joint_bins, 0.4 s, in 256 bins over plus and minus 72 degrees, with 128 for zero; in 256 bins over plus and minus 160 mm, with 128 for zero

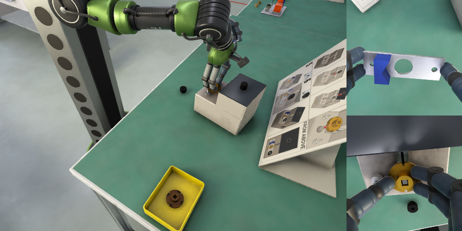R joints 2 -2 98 36 -78 114, 484 -171 104, 0 0 -100, -47 -88 0, 20, tips 0 -20 144, 12 16 146, -12 18 146. L joints -14 -4 101 36 -89 42, 495 33 132, 54 -24 -80, -71 -64 -28, 90, tips 0 53 146, 12 -54 147, -12 -54 147. Torso joints 816. Base. Camera 479 -709 522, -16 65 -74, 97 24 0

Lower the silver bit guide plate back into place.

128 127 134 127 125 130 48 128 127 129 128 129 128 128 128 128 127 129 127 128 127 131 151 128 128 128 128 128 128 128 128 128 128 128 128 128
